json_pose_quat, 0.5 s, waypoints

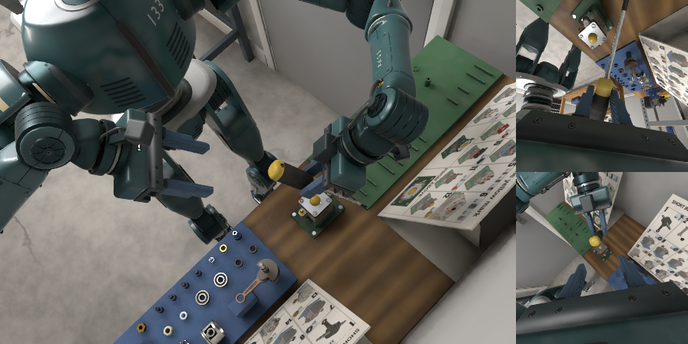R 375 -64 358, 36 52 -77, 82 -58 -1, 60. L 456 58 224, -37 -51 -78, 67 -72 16, 29. Base. Camera 692 -94 888, -42 14 -89, 66 72 -20
{"right": {"position": [0.375, -0.064, 0.358], "rotation": [0.158, -0.836, -0.433, -0.298], "gripper": 0.060}, "left": {"position": [0.456, 0.058, 0.224], "rotation": [0.189, 0.887, 0.320, -0.275], "gripper": 0.029}, "base": [0.000, 0.000, 0.000]}

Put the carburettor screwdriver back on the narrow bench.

{"right": {"position": [0.373, -0.068, 0.361], "rotation": [0.156, -0.837, -0.432, -0.298]}, "left": {"position": [0.499, 0.059, 0.185], "rotation": [0.173, 0.954, 0.172, -0.176], "gripper": 0.000}}
